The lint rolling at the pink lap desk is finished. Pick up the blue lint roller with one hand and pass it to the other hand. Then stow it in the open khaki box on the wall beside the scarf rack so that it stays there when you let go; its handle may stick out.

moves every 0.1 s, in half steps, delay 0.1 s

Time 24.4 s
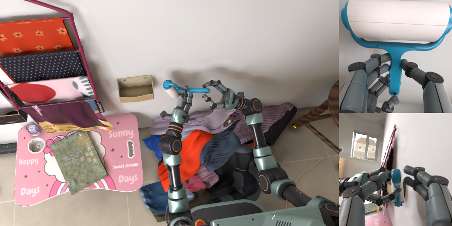C566 R545764391411456510517487598026t500478645i512521646m488521646e614802308 L525771394529485594467406495015t500515645i512485646m488482647e520816269

Rt500505500i500495500m500495500
Rt500505500i500495500m500495500
Rt500505500i500495500m500495500
Rt500505500i500495500m500495500
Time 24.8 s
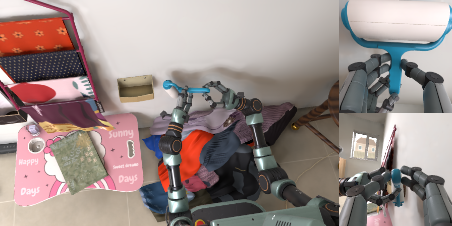C566 R545764391411456510517487598016t500483645i512517646m488517647e614802308 L525771394529485594467406495015t500515645i512485646m488482647e520816269

Rt500502500i500495500m500499500 Lt500481491i500515494m500516494
Rt500507497i500495498m500494498 Lt500493497i500505498m500506498
Rt500516492i500488495m500487495 L500498497t500501500i500499500m500499500
Rt500525486i500482491m500481491 Lt500502500i500498500m500498500
Ri500482491m500481491 L499498492t500503500i500497500m500497500
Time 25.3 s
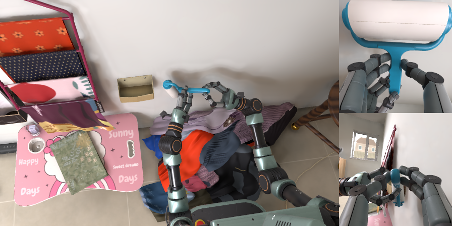C566 R545764391411456510517487598010t500486645i512513647m488514647e614802308 L525771394529485594467406495017t500516645i512484647m488481647e520816269

Ri500481491m500480491 L490502469t500504500i500497500m500496500
R497494500t500523488 L482506443t500513500i500487499m500488499
R481474506499494494500i500480491 L475512421t500515500i500483499m500486499
R462448512498488486500 L472514411i500486499m500491500
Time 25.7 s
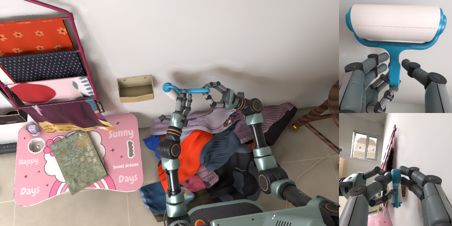C566 R544764391411456510517487598009t500488644i512513646m488514646e613801310 L523772386529485594467406495034t500525645i512476647m488473647e514818259

R445426515495484479500 L476512419t500506500i500494500m500497500
R437418519493484475500 L482508436i500500501
R434416517491484474500 L491502464
R431416515491486474500
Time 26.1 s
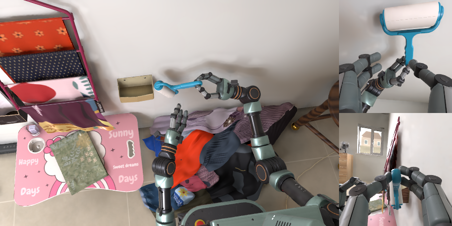C566 R534752394405468502505489599009t500488644i512513646m488514646e609791319 L519774372529485594467406495050t500533645i512466646m488466646e505818246

R427422509490490473500 Li500501500
R422428506488494472500
R412442506490498473500
R407458510490504476500
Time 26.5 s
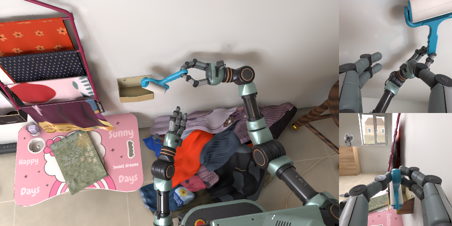C566 R519737396401487495495496600009t500488644i512513646m488514646e602771329 L518774371529485594467406495050t500534645i512467647m488467646e504818244

R417480512493510483500
R434492514495512487500
R463500511497510493500
R488500504
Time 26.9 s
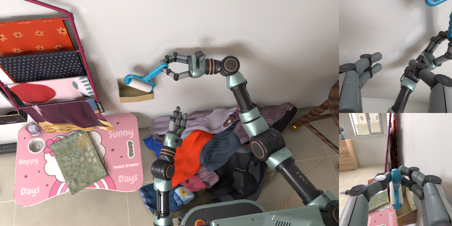C566 R501732399400501499499502600009t500488644i512513646m488514646e595753331 L518774371529484594467406495049t500534645i512467647m488467646e504818244

hold
hold
hold
hold
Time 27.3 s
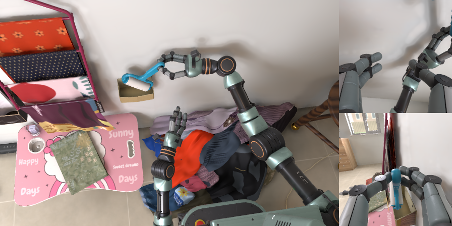C566 R499732400400502502502503600009t500488644i512513646m488514646e594752331 L518774371529484594467406495049t500534645i512467647m488467646e504818244

hold
R504496498
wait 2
Rt500522489
hold
R499508502
R491526509501502498500
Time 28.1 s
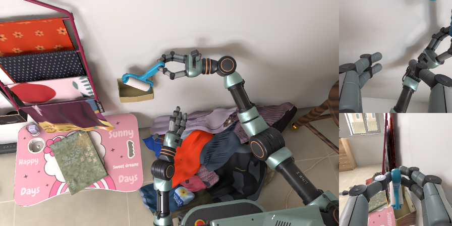C566 R499732400400502502502503600009t500488644i512513646m488514646e594752331 L518774371529484594467406495049t500534645i512467647m488467646e504818244

R489542509
R491548506
R496548502
R500540503
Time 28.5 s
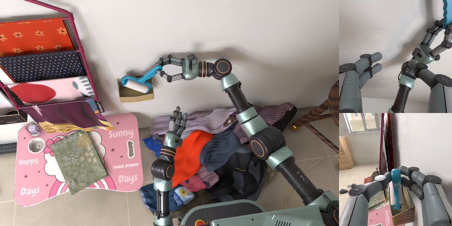C566 R497741402400503502502502600009t500488644i512513646m488514646e594750331 L518774371529485594467406495049t500534645i512467647m488467646e504818244

R503532500
R502526497
R502520497
hold
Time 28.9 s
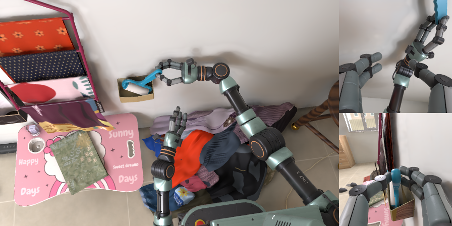C566 R497748402400503502503502600009t500488644i512513646m488514646e594752331 L518774371529485594467406495049t500534645i512467647m488467646e504818244

hold
hold
R502498497t500511495i500489495m500490496
Rt500499500i500499500m500499500
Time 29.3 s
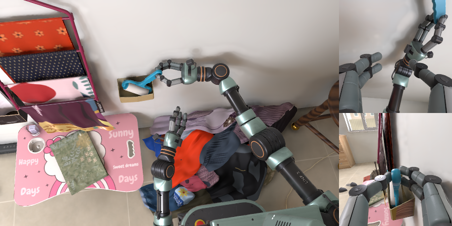C566 R497749402400503502503502600009t500487644i512513646m488514646e594752331 L518774371529484594467406495049t500534645i512467647m488467646e504818244

Rt500499500i500502500m500501500
Rt500498500i500503500m500503500
Rt500498500i500504500m500504500
Rt500493500i500507500m500507500
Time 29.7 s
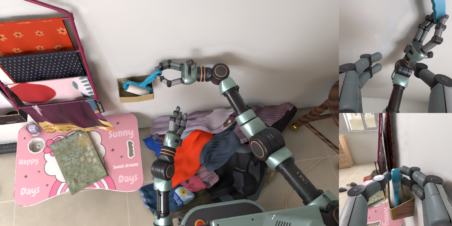C566 R497749402400503502503502600015t500484645i512516647m488516646e594752331 L518774371529484594467406495049t500534645i512467647m488467646e504818244

Rt500493500
hold
hold
hold
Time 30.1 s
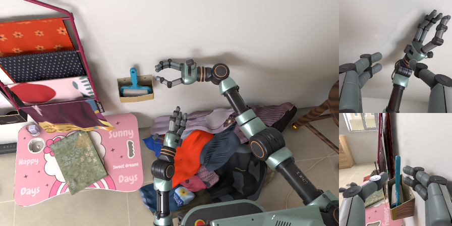C566 R497749402400503502502502600027t500478645i512522647m488522647e594752331 L518774371529484594467406495049t500534645i512467647m488467646e504818244

R517496490502496501500
R543494477502486501500
R566492469500482500500t500499501
R573490463500486500500
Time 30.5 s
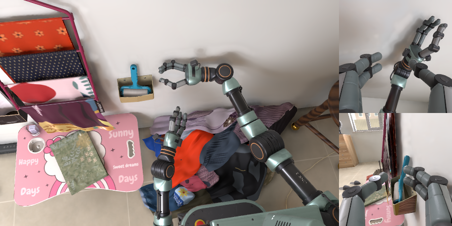C566 R503749399400503497497502600028t500477645i512522647m488522647e596757331 L518774371529485594467406495049t500534645i512467647m488467646e504818244

R574492462500492500500t500497500i500503500m500503500
R587490471500500500500t500489500i500511500m500511500
R599486482500508500500t500482500i500518500m500518500
R596486485502514501500t500485500m500515500
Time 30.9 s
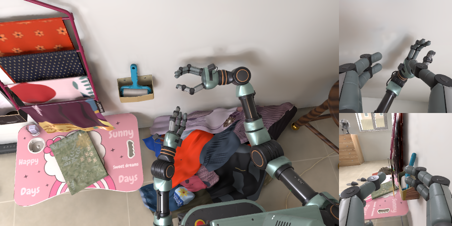C566 R519747393400503494494502600040t500471646i512528647m488528647e601773327 L518774371529484594467406495049t500534645i512467647m488467646e504818244

R579488482502514501500
R549490486499510502500
hold
hold
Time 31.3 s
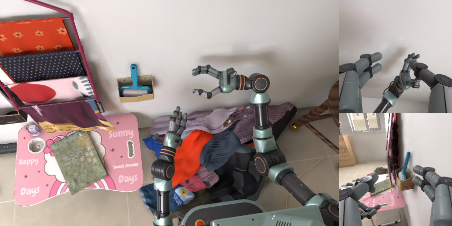C566 R533745391400503503503502600064t500459646i512540647m488540647e607784323 L518774371529484594467406495049t500534645i512467647m488467646e504818244

hold
hold
hold
hold
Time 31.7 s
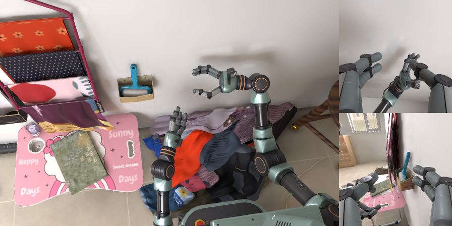C566 R533745391400503503503502600064t500459646i512540647m488540647e607784323 L518774371529485594467406495049t500534645i512467647m488467646e504818244

hold
hold
hold
hold
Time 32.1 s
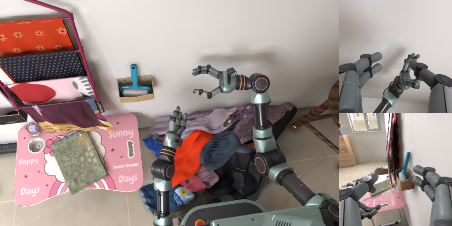C566 R533745391400503503503502600064t500459646i512540647m488540647e607784323 L518774371529485594467406495049t500534645i512467647m488467646e504818244

done
